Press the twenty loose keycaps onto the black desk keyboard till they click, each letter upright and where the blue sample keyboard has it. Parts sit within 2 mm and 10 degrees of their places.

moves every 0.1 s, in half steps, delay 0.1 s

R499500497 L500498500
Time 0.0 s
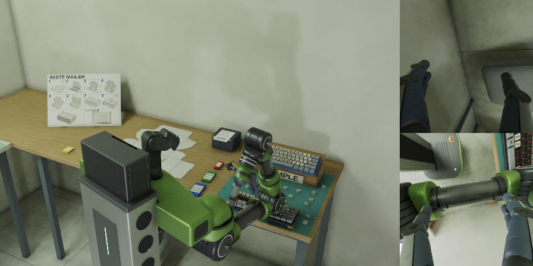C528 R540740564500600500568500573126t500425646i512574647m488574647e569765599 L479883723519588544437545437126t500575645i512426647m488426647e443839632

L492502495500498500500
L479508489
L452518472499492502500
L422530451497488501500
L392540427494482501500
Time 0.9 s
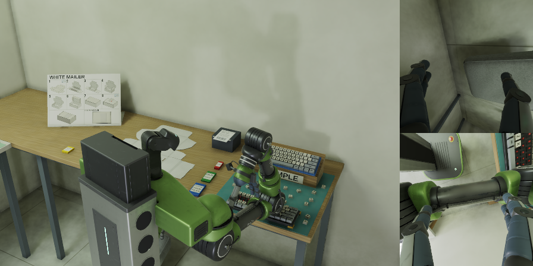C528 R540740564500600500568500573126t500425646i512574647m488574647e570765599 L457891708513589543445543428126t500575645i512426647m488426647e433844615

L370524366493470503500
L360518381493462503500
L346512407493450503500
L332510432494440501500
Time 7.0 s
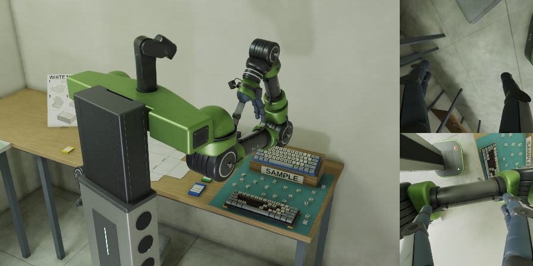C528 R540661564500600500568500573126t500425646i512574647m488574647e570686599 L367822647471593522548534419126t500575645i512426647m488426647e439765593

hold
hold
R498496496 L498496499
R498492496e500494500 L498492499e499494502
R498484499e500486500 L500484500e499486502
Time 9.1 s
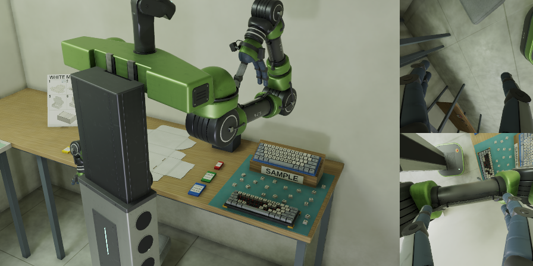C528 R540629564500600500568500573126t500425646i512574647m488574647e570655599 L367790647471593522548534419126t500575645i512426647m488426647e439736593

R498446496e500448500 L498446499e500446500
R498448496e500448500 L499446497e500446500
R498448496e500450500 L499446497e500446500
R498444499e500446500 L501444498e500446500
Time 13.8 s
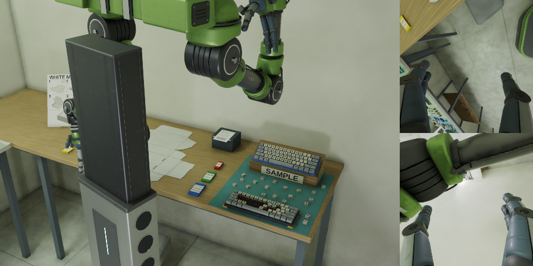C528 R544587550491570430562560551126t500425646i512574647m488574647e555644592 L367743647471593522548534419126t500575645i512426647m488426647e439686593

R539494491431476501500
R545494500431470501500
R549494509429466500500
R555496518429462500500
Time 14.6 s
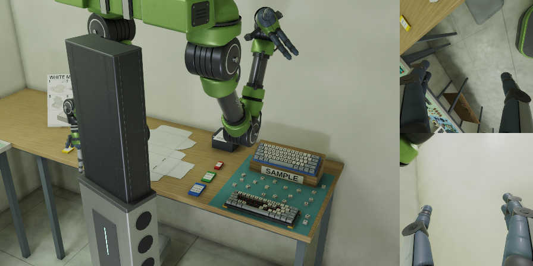C528 R560584552522499402550586511126t500425646i512574647m488574647e534673570 L367743647471593522548534419126t500575645i512426647m488426647e439686593

R562544574433438509500
R558560584433434512500
R554578591435430516500
R546598595438428520500
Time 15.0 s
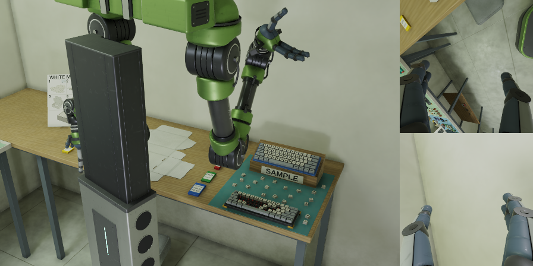C528 R571589565553466422546589492126t500425646i512574647m488574647e522683551 L367743647471593522548534419126t500575645i512426647m488426647e439686593

R536616596442426525500
R526636594444424529500
R513656588445424534500
R500676583438430542500
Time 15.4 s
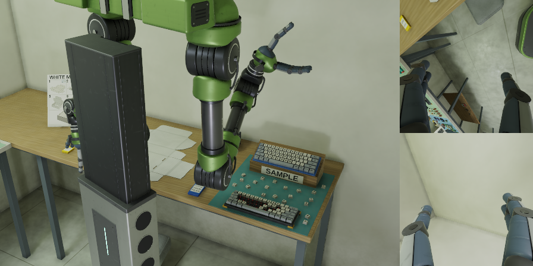C528 R579606582582454464541589480126t500425646i512574647m488574647e510687528 L367743647471593522548534419126t500575645i512426647m488426647e439686593

R491696575414452543500
R489694566385484529500
R491672556363510503500
R493642552357522479500
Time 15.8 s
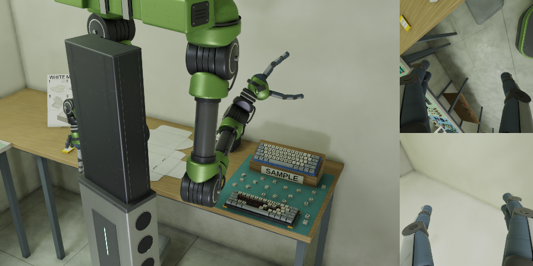C528 R579636596595469508531582451126t500425646i512574647m488574647e501684504 L367743647471593522548534419126t500575645i512426647m488426647e439686593

R491622551357520460500
R485616554361514450500
R475618555366504446500
R465622556372492441500
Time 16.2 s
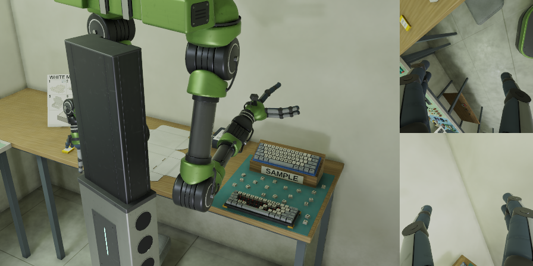C528 R577658605591466522529517406126t500425646i512574647m488574647e497681497 L367743647471593522548534419126t500575645i512426647m488426647e439686593

R455626557377482437500
R452626557380476431500
R454626558384470425500
R458626556388464420500
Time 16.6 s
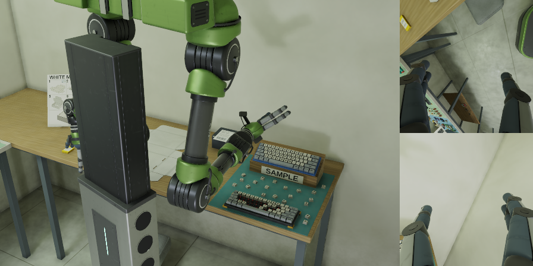C528 R571678615576462553526442422126t500425646i512574647m488574647e494680496 L367743647471593522548534419126t500575645i512426647m488426647e439686593

R467628548389460418500
R477634537390456419500
R490640520393454423500
R500646500394454428500
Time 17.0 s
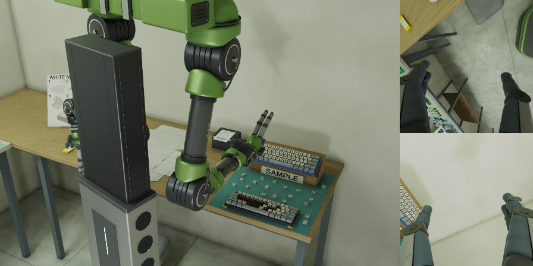C528 R564699625547478586499403476126t500425646i512574647m488574647e493681500 L367743647471593522548534419126t500575645i512426647m488426647e439686593

R509648478394454436500
R515646457396454444500
R522638436397456454500
R525630419399458462500
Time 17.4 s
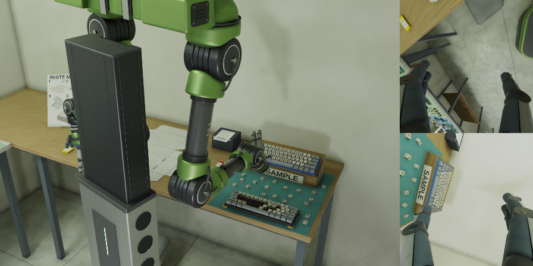C528 R564724623521520596460412528126t500425646i512574647m488574647e495684507 L367743647471593522548534419126t500575645i512426647m488426647e439686593

R525616404399460472500
R521602395401462480500
R515580394408466489500
R505558402416472494500
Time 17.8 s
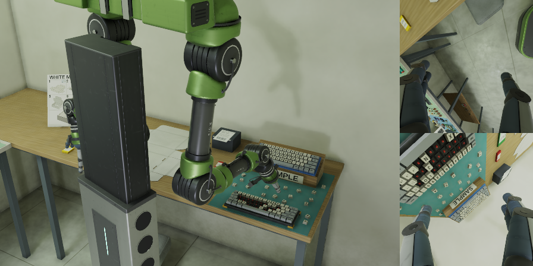C528 R568745609509567574437447556126t500425646i512574647m488574647e497685512 L367743647471593522548534419126t500575645i512426647m488426647e439686593

R498534416427480499500
R492518431438486501500
R488506445447490502500
R484496454454494502500
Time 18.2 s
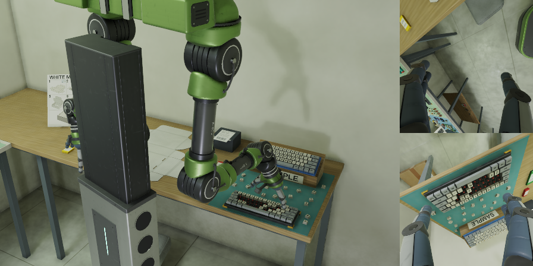C528 R568754593503592540427474564126t500425646i512574647m488574647e501686516 L367743647471593522548534419126t500575645i512426647m488426647e439686593

R483492463460496503500
R484488469466498502500
R485488474470500502500
R486488477476500501500
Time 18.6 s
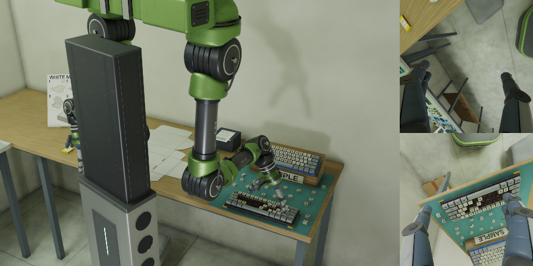C528 R566753586501599517426489566126t500425646i512574647m488574647e504686518 L367743647471593522548534419126t500575645i512426647m488426647e439686593

R488488481478500501500
R489488484483500501500
R491490487487502501500
R494492491490502501500
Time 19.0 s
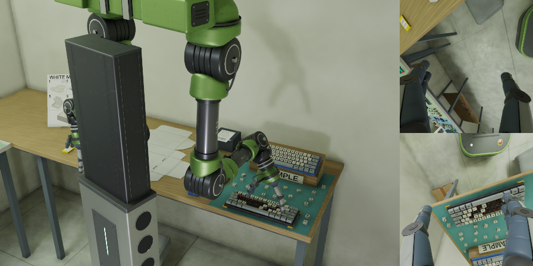C528 R564751583500600504426497567126t500425646i512574647m488574647e505687519 L367743647471593522548534419126t500575645i512426647m488426647e439686593

R497496493
hold
hold
hold
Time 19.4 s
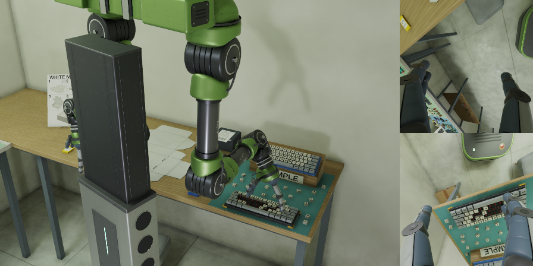C528 R563751582500600500426500568126t500425646i512574647m488574647e506687520 L367743647471593522548534419126t500575645i512426647m488426647e439686593

hold
hold
R499498497
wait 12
B502500502
B510498510
B523496522
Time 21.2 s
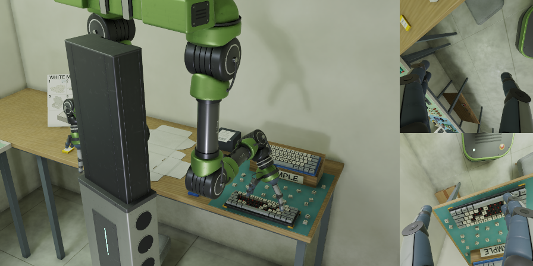C528 R563750582500600500426500567126t500425646i512574647m488574647e506687520 L367743647471593522548534419126t500575645i512426647m488426647e439686593

R503502502 B536494535
B546494545
B551493550
B552493551
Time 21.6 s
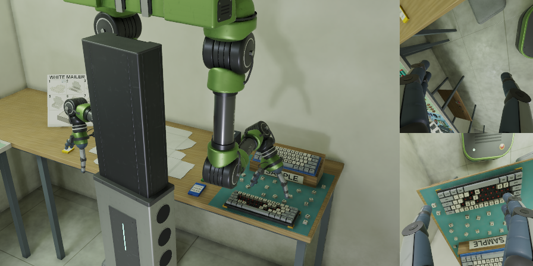C528 R571750604500600500419500559126t500425646i512574647m488574647e519687534 L369743647469593518557534425126t500575645i512426647m488426647e446686600

B547493547
B538495538
B526496526
B512498512
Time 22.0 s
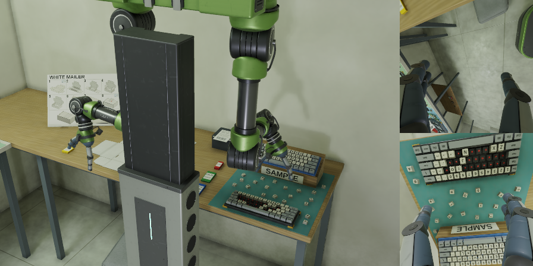C528 R579751632500600499412500548126t500425646i512574647m488574647e536687556 L373743649467593514566534433126t500575645i512426647m488426647e455686611

hold
hold
hold
hold
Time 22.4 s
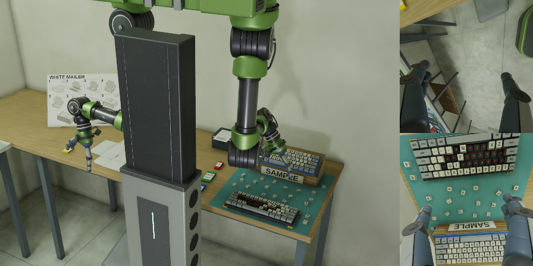C528 R578750632500600500412500547126t500425646i512574647m488574647e538687559 L372743647467593514567534434126t500575645i512426647m488426647e456686613

hold
hold
hold
hold
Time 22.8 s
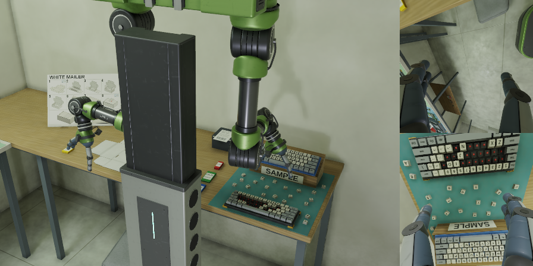C528 R578751634500600500412500547126t500425646i512574647m488574647e538687560 L372743648467593514567534433126t500575645i512426647m488426647e456686613

hold
hold
hold
hold
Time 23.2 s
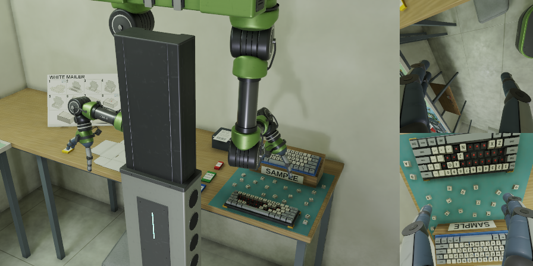C528 R578750633500600500412500547126t500425646i512574647m488574647e538687560 L372743648467593514567534434126t500575645i512426647m488426647e456686613

E499501
E493517
E481545
E468574
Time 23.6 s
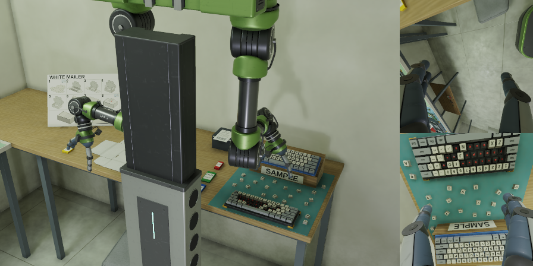C528 R578751633500600500412500547126t500425646i512574647m488574647e538687560 L372743648467593514567534434126t500575645i512426647m488426647e456686613

E461589
E465582
E476555
hold
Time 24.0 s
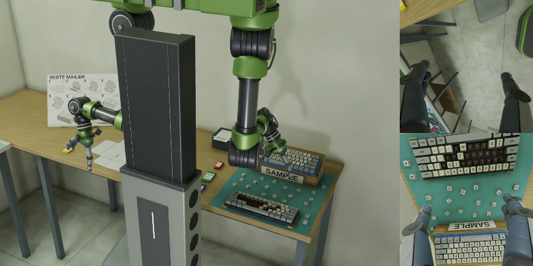C528 R578751633500600500412500547126t500425646i512574647m488574647e538687560 L372743648467593514567534434126t500575645i512426647m488426647e456686613

hold
hold
hold
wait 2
R503488502506510512500
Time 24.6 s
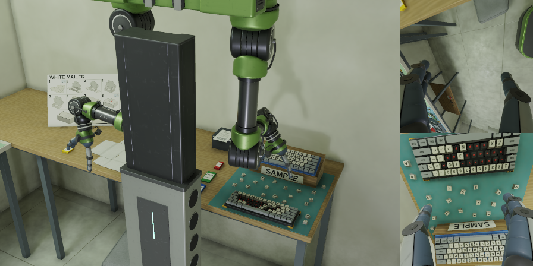C528 R578751633500600500412500547126t500425646i512574647m488574647e538687560 L372743648467593514567534434126t500575645i512426647m488426647e456686613

R506478505515524523500
R512468514524550532500
R515466521528576533500
R518474530532596531500
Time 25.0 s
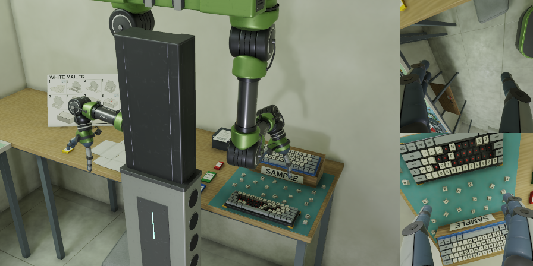C528 R579747635489599509422485560126t500425646i512574647m488574647e538687561 L372743648467593514567534434126t500575645i512426647m488426647e456686613

R517484535536610526500
R517494535536616519500
R516498536533620512500
R516500536528620506500
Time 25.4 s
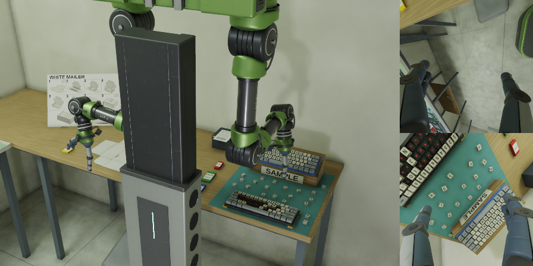C528 R582745641489592536472462588126t500425646i512574647m488574647e538687563 L372743648467593514567534434126t500575645i512426647m488426647e456686613

R515500538522620501500
R513500539511620498500
R514500542503620500500
R514498545496622505500
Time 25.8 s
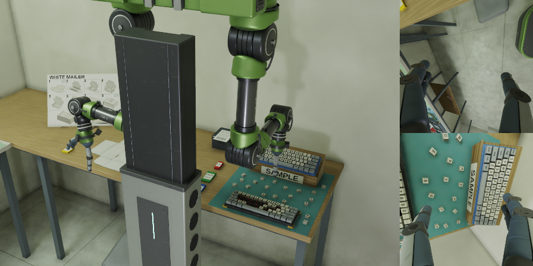C528 R585745648518588545532452582126t500425646i512574647m488574647e538687562 L372743648467593514567534434126t500575645i512426647m488426647e456686613

R517498545490622510500
R517498545486622519500
R519498546484620528500
R520496544486620537500
